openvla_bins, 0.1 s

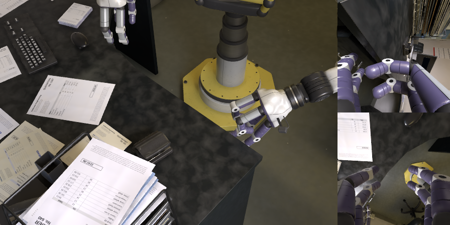R -185 -327 1583, 5 62 78, 16 -78 60, 95, tips 29 -60 235, 29 60 234, -29 61 235, -29 -60 234. L 201 51 1450, -88 41 25, -44 -49 -75, 63, tips 29 -40 151, 29 -128 230, -29 -117 234, -29 -34 156. Camera 1938, -6 -62 -78

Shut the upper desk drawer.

128 128 128 128 128 128 120 128 128 128 128 128 128 128 128 128 128 128 128 125 131 126 128 128 128 60 128 128 128 128 128 128 128 128 128 128 128 128
